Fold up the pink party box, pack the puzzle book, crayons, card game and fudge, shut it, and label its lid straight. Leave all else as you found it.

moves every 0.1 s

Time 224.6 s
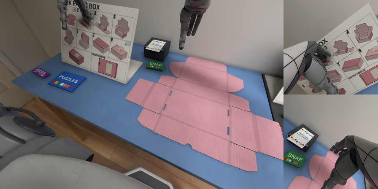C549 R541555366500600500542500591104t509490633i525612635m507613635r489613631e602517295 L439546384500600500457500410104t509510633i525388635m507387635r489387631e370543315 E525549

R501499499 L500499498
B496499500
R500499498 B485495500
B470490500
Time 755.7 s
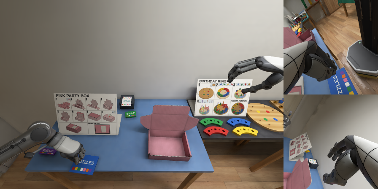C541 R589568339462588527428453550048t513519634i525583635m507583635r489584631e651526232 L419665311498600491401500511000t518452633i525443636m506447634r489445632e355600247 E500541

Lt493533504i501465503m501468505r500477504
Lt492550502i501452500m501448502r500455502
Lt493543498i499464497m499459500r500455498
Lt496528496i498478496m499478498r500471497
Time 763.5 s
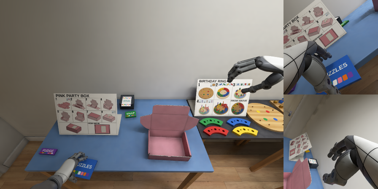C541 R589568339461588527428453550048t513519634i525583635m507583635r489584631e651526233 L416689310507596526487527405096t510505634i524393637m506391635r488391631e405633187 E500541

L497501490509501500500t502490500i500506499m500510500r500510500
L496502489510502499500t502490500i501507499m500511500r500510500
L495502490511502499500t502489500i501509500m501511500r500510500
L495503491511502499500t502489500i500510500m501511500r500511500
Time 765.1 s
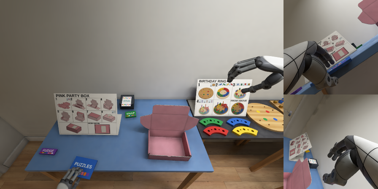C541 R589568339462588527428453550048t513519634i525583635m507583635r489584631e651526233 L414697305515559579489581442037t514476634i525422635m506423636r489422631e404632187 E500541

L501503508508500498500
L500501505505500499500
hold
hold
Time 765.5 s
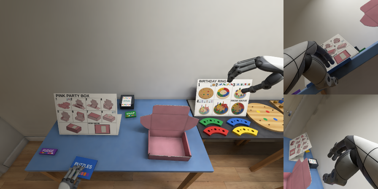C541 R589568339462588527428453550048t513519634i525583635m507583635r489584631e651526233 L415698307516552584490585448037t514476634i525422635m506423636r489422631e404634191 E500541

hold
Lt501496500i500504500m500504500r500503500
Lt501495500i500505500m500506500r500505500
L499499500t501495500i500505500m500506500r500505500
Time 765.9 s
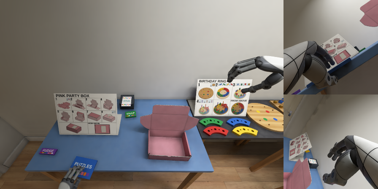C541 R589568339462588527428453550048t513519634i525583635m507583635r489584631e651526233 L415698307516553583490585448029t515472634i525426636m506427636r489425631e404634191 E500541

Lt501496500i500505500m500506500r500505500
Lt501496500i500505500m500506500r500505500
Lt501496500i500506500m500506500r500505500
Lt501496500i500506500m500506500r500505500
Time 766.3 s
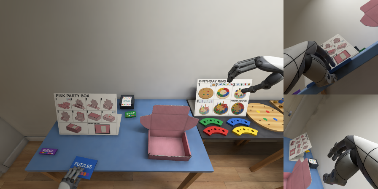C541 R589568339462588527428453550048t513519634i525583635m507583635r489584631e651526233 L415697307516553583490585448017t516467634i525433636m506434636r489432631e404634191 E500541

Lt501496500i500506500m500506500r500505500
Lt501496500i500506500m500501499r500505500
Lt500501500r500505500
Lt501489496i499506497m500506497r500507500
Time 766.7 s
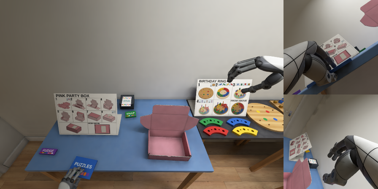C541 R589568339462588527428453550048t513519634i525583635m507583635r489584631e651526233 L415697307516552584490585449014t516466634i525436636m506435635r489438631e404634191 E500541

Lt502478492i498512495m500509497
Lt503470487i497517492m500511496r500505498
Lt503473489r500507497
Lt502475490m499512495
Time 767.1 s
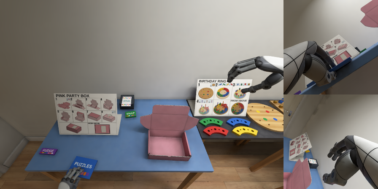C541 R589568339461588527428453550048t513519634i525583635m507583635r489584631e650526233 L415697307516551584490586450008t517461633i525438635m507436636r489439632e404635191 E500541

Lt502476490
L500502499t502476490
L500497500496499500500t502476490
L500492501494499501500t502476490
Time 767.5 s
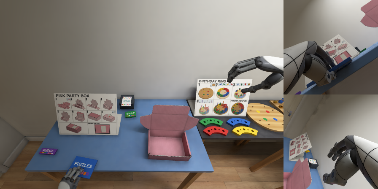C541 R589568339462588527428453550048t513519634i525583635m507583635r489584631e651526233 L415695308516553583490585448007t517460632i525438635m507437636r488440632e404634190 E500541

L500489501494500501500t501476490
L500488501494500501500t501476491e497492490
L500487504493499501500t501477491r500507497e498492491
L499486506493499501500t501477490m500508496e500494492
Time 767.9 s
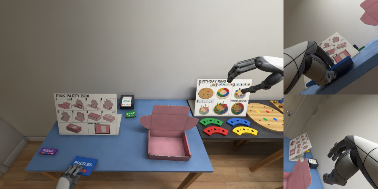C541 R589568339461588527428453550048t513519634i525583635m507583635r489584631e651526233 L415691309514561578489579440004t517460633i525440634m506440635r488441631e404631186 E500541

L499485508493500501500t501477490i498514494e502497493
L501485509492500501500t501476490i498515494m499508497e503498494
L501484509492500501500t501476490m499508497e504499496
L502484509493500501500t500476490e505501498
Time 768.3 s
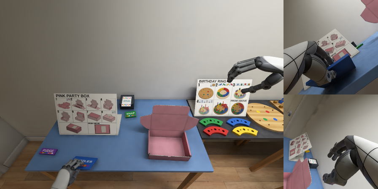C541 R589568339462588527428453550048t513519634i525583635m507583635r489584631e651526233 L416685313513570570487572431003t517459632i526440635m506441635r488442631e405630183 E500541

L503485510493500501500t500477490
L505485510493500501500t500477490
L505486508494500501500t500477490r501506497
L505487506495500501500t500477490
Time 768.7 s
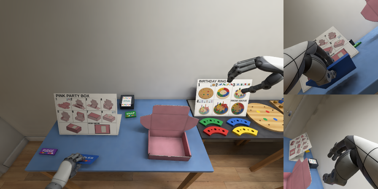C541 R589568339462588527428453550048t513519634i525583635m507583635r489584631e651526233 L418679317512577563486564424003t517459632i526440635m506441635r489442631e407632184 E500541

L505488506495500501500t500477490
L504488506495500501500t500477490r500505498
L503489507496500501500t500477490
L503491507496500500500t499477490
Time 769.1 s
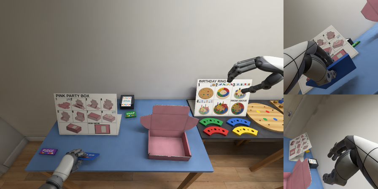C541 R589568339462588527428453550048t513519634i525583635m507583635r489584631e651526233 L420675320511582557485558420002t517459632i526440635m506441635r489442631e409634186 E500541

L502495504t499477490
Lt499477490
Lt499477490i496516493
L499499498t499477490
Lt499477491
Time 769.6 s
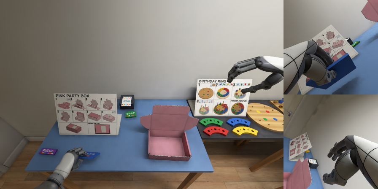C541 R589568339462588527428453550048t513519634i525583635m507583635r489584631e651526233 L421674321511582556485557419002t517459632i525440635m506441635r489443631e410635187 E500541

Lt499477491e494498501
Lt499477491e486495502
L499499499500500500500t499477490e483494503
Lt499477490e484495503
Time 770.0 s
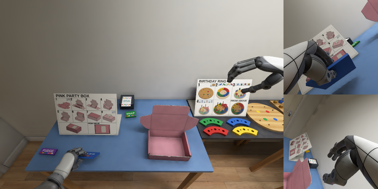C541 R589568339461588527428453550048t513519634i525583635m507583635r489584631e650526233 L421674320511583555485556419002t517459633i525440635m506441635r489443631e405633187 E500541

L499500499t498477490r500505497e486495503
Lt498477490e488496503
Lt498477490e489496503
Lt498477490e490496503
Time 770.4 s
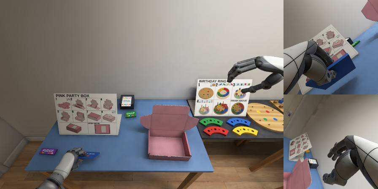C541 R589568339462588527428453550048t513519634i525583635m507583635r489584631e651526233 L421674321510583555485556419002t517459633i525440635m506441635r489443630e400631189 E500541

L501499500t498477490r500504498
L509497503t498477490e496501505
L519493506t498477490e498504508
L524491507t497477490e501506509
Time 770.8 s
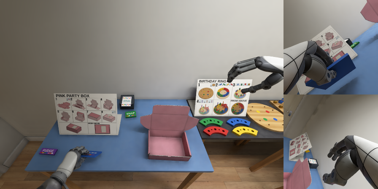C541 R589568339462588527428453550048t513519634i525583635m507583635r489584631e651526233 L425673322510583555485556419002t517459633i525440635m506441635r488443630e398631191 E500541

L526491507t497477490e503507510
L526491507501500500500t497478491e504508511
L525492506t497478491m500506497
L525492507t497478490
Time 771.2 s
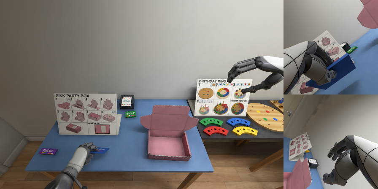C541 R589568339462588527428453550048t513519634i525583635m507583635r489584631e650526233 L437669325510582556485557419002t517459633i525440635m506441635r488443630e400635195 E500541

L525492508t497477490
L526492509500499500500t497478490
L528491509t496478491
L530489510t496478491
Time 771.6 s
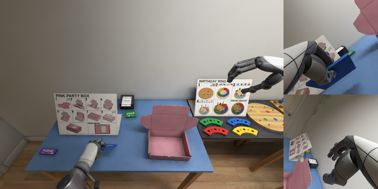C541 R589568339462588527428453550048t513519634i525583635m507583635r489584631e651526233 L448666330509582556486557419003t517459633i525440635m507441635r488443630e404640202 E500541

L532489511501500499500t496478491e512512521
L531489510t496478491e515512521
L531490509t496477490e518512519
L532491509t496477490e521512520
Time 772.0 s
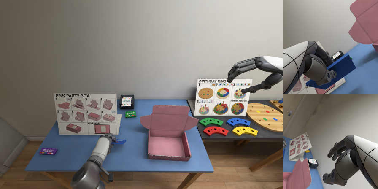C541 R589568339462588527428453550048t513519634i525583635m507583635r489584631e650526233 L463662334510582557487558419003t517459633i525440635m507441635r488443630e411645210 E500541

L533491510t496478491e524512520
L534491510501500500500t496478491e527512521
L536491511501499500500t495478491e528510523
L536489512t495478491e520508530
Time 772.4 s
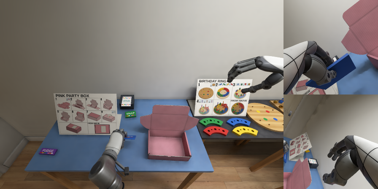C541 R589568339462588527428453550048t513519634i525583635m507583635r489584631e650526233 L478658339509581557487558420003t517459633i525440635m507441635r488443630e422650219 E500541

L536489511t495478491e510506538
L536492509t495478491e505504540
L537495506t495478491e506502539
L537498501t495478491e506501536
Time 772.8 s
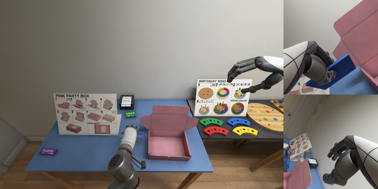C541 R589568339462588527428453550048t513519634i525583635m507583635r489584631e650526233 L495655343509581558487558420003t517459633i525440635m507441635r488443630e426652235 E500541

L536501498t495478491r501504498e507500533
L537503497501500500500t495478491e516500524
L538503498t494478491e527501515
L537502499t494478491e531501510
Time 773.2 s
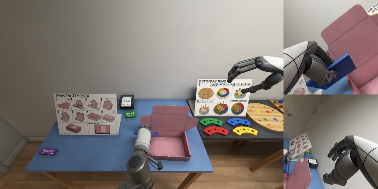C541 R589568339462588527428453550048t513519634i525583635m507583635r489584631e650526232 L511657343508581559488559420003t517459633i525440635m507441635r489443630e433653245 E500541

L536502500t494478491e531500509
L533501500t494478491e529499508
L532501498t494478491e527498507
L530503498501501499500t494478491e523497511
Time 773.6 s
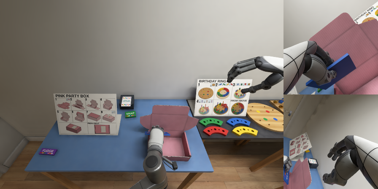C541 R589568339462588527428453550048t513519634i525583635m507583635r489584631e650526233 L526658343508581558488559420003t517459633i525440635m507441635r489443630e446652248 E500541

L528506498t494478491e514496521
L524512499t494478491e506494530
L519518501501500500500t494478491e504494527
L514522502502500500500t494478491e504495520
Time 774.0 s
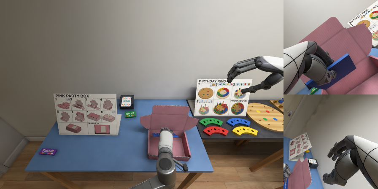C541 R588568339462588527428453550048t513519634i525583635m507583635r489584631e650526233 L538663343508580560488560421003t517459633i525440635m507441635r489443630e450650258 E500541

L510523501502501499500t493478491e501495520
L507524501502501499500t493478491e501496516
L504524501t493478491e504497509
L502524500501501500500t493478491e505498506
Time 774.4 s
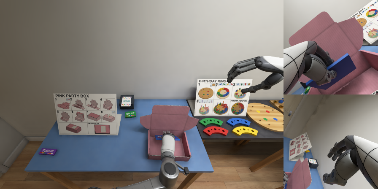C541 R588568339462588527428453550048t513519634i525583635m507583635r489584631e650526232 L541674344509578562488563423003t517459633i525440635m507441635r489443630e451648264 E500541

L501523500t493478491m500505498e503497509
L499515500501500500500t493478491r500503499e502497509
Lt493478491
L499499499t493478490
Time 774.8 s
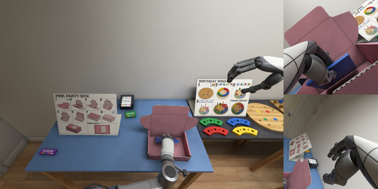C541 R588568339462588527428453550048t513519634i525583635m507583635r489584631e650526232 L542681345509577564488564424003t517459633i525440635m507441635r489442630e451648266 E500541

Lt493478490r500504498
Lt493478491
L500499499499500500500t493478491
L501500498t493478491
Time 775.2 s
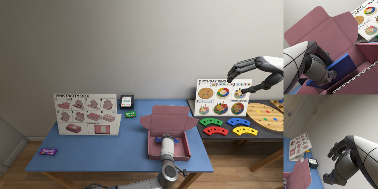C541 R589568339462588527428453550048t513519634i525583635m507583635r489584631e650526232 L542681345509577563488564424003t517459633i525441635m507441635r489443630e451648267 E500541

L500501498t492478491
L499502498t492478491
L499502499t492478491
L500502499t492478491
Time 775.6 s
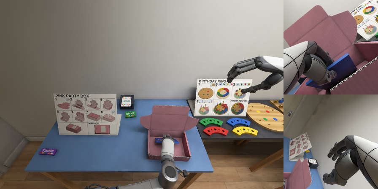C541 R588568339462588527428453550048t513519634i525583635m507583635r489584631e650526232 L542682344509577563488563424003t517460633i525441635m507441635r489443630e451648266 E500541

L499502499t492478491
L498502498t492478491
L499499499t492478491
Lt492478490
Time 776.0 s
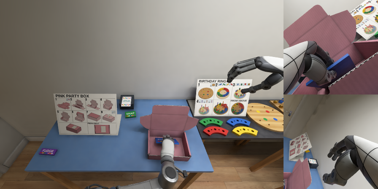C541 R588568339462588527428453550048t513519634i525583635m507583635r489584631e650526233 L542683344509577563488563424003t517460633i525441635m507441635r489443630e451648266 E500541

Lt492477490
Lt492477490
Lt492478491
Lt492478491
Lt497481493i497514494
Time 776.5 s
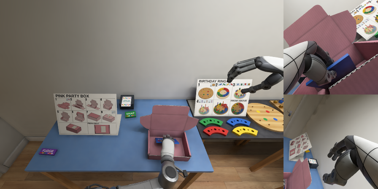C541 R588568339462588527428453550048t513519634i525583635m507583635r489584631e650526233 L542683344509577563488563424003t517460633i525441635m507441635r489443630e452648266 E500541

L499499500499500499500t496491497i499506498m500502499r500501499
L499498502498501499500t500500499i501500500m500499500r500499500
L499498503497500500500t500500499i500499500
L500497502495499500500t500500499i500499500m500499500r500499500e504498505
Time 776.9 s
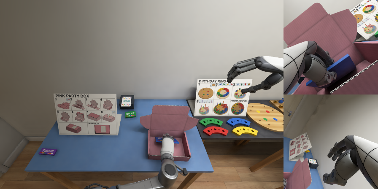C541 R589568339462588527428453550048t513519634i525583635m507583635r489584631e650526232 L542683345509580560488560421006t517462633i525440635m507440635r489442630e452648266 E500541

L501497500492498501500i500499500m500499500r500499500e504496509
L501497500490498501500t500501500i500498500m500498500r500498500e504495512
L501499501488499501500t499505501i500493500m500494500r500493500e504494514
L500500501487499502500t498511501i500489500m500489500r500488501e505493516
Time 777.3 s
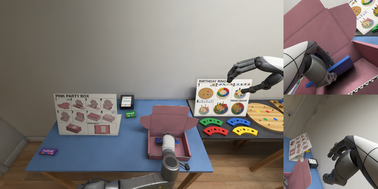C541 R588568339461588527428453550048t513519634i525583635m507583635r489584631e650526232 L543683346507588546489547412014t516466633i525435635m507436635r489437630e452646271 E500541

L500501501486498502500t498513501i500488500m500487500r500486501e506492518
L501502502486498502500t497515500i500488500m500487500r500486501e507491519
L501502502486498502500t498514500i499489500m500488500r499488500e507490520
L501503501486498502500t498511500i499489500m499489500r499488500e507489520
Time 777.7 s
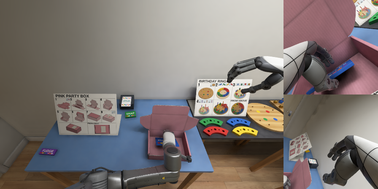C541 R588568339462588527428453550048t513519634i525583635m507583635r489584631e650526232 L543685346503596527490527404049t513484634i525419635m507419635r489419631e454642279 E500541

L501505501487499501500t499509500i500489500m499489500r500489500e506489520
L501505501488499501500t499506500i500492500m500492500r500491500e505489519
L499505499490498501500e504490516
L499505496492498500500e503493511
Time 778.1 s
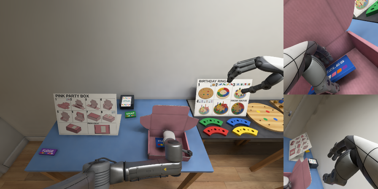C541 R588568339462588527428453550048t513519634i525583635m507583635r489584631e650526232 L544688345501599511492511401066t512491634i525410635m507409635r489409631e456638286 E500541

L498505494493499500500e502495507
L498504493494500501500e501496507
L498502494495500501500e501495507
L498501495496500500500e500495507
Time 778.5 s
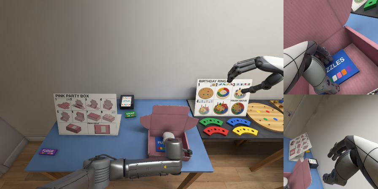C541 R588568339462588528428453550048t513519634i525583635m507583635r489584631e650526232 L543690343500600502493502400066t512492634i525410635m507409635r489408631e456636289 E500541

L499500495497500500500t500499500e500496505
L498498497t500498500
L498493498
L499487499
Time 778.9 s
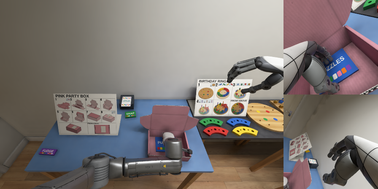C541 R588568339461588527428453550048t513519634i525583635m507583635r489584631e650526232 L543689342500600500493500400065t512490634i525410635m507409635r489408631e455636290 E500541

L499480499501500500500
L499473500502500500500
L499467500502500500500e500494509
L499463499502500500500e501493510
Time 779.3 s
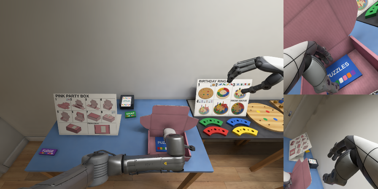C541 R588568339461588527428453550048t513519634i525583635m507583635r489584631e650526232 L543676342501600503493503400064t512490634i525410635m507409635r489408631e454634293 E500541

L499464498502500500500e502494508
L499466497502500500500e504494507
L499477497502500500500e504495505
L499490498
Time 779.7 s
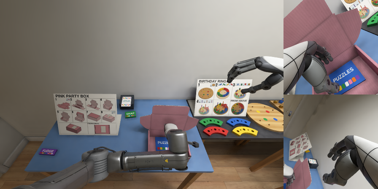C541 R588568339461588527428453550048t513519634i525583635m507583635r489584631e650526232 L543665341501600506493506400064t512490634i525410635m507409635r489408631e454632295 E500541

hold
hold
hold
E513502
E539505
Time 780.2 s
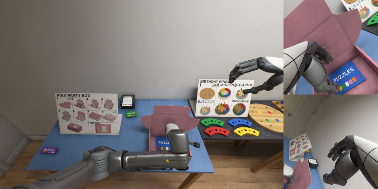C541 R591568336462588528429453552048t513519634i525583635m507583635r489584631e650526228 L546665340501600506490506401064t512490634i525410635m507409635r489408631e456632296 E501542

E572509
E598513
E607514
E596513
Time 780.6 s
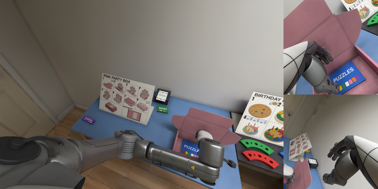C544 R625567293476588541455453576048t513519634i525583635m507583635r489584631e637525171 L585664314503600505452506412064t512490634i525410635m507409635r489408631e485631309 E524544

E567509
hold
hold
hold
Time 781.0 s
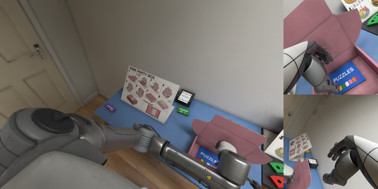C546 R634567271484588544469453582048t513519634i525583635m507583635r489584631e624525148 L598663299504600504438506422064t512490634i525410635m507409635r489408631e499631311 E534546

hold
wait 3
B499502498
B497508493
B494516486
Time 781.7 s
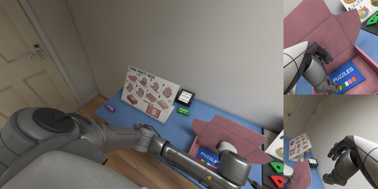C546 R634567270484588544469453582048t513519634i525583635m507583635r489584631e623525148 L597664298504600504437506422064t512490634i525410635m507409635r489408631e498631311 E534546

B491523479
B489530474
B487537468
L499499500 B485543462
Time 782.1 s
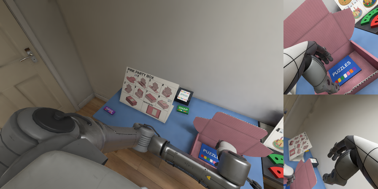C546 R633567271484588545469453582048t513519634i525583635m507583635r489584631e623525148 L597663299504600504437506422064t512490634i525410635m507409635r489408631e498631311 E534546

B483548457
B482554452
B480558448
B479562446
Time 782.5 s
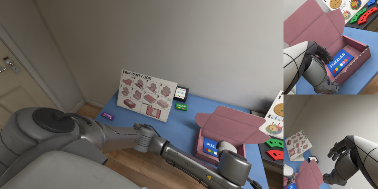C546 R634567271484588544469453582048t513519634i525583635m507583635r489584631e623525148 L598663299504600504437506422064t512490634i525410635m507409635r489408631e498631311 E534546

B478565444
B478566441
B478567440
B478568441
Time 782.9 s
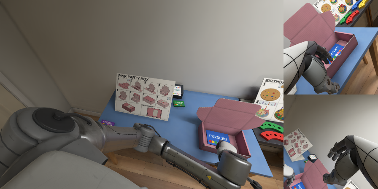C546 R634567271484588545469453582048t513519634i525583635m507583635r489584631e624525148 L598663299504600504437506422064t512490634i525410635m507409635r489408631e499631311 E534546

B478567441
B478565442
B479562445
B480559448
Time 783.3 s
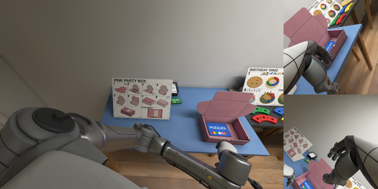C546 R634567271484588545469453582048t513519634i525583635m507583635r489584631e625525148 L598663299504600504437506422064t512490634i525410635m507409635r489408631e500631311 E534546

B481556451
B483550456
B484545460
B486539465
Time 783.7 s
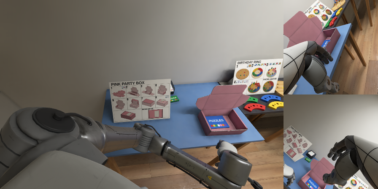C546 R634567271484588544469453582048t513519634i525583635m507583635r489584631e625525148 L599663298504600504437506422064t512490634i525410635m507409635r489408631e500631311 E535546

B488532471
B491525478
B494518484
B496511490
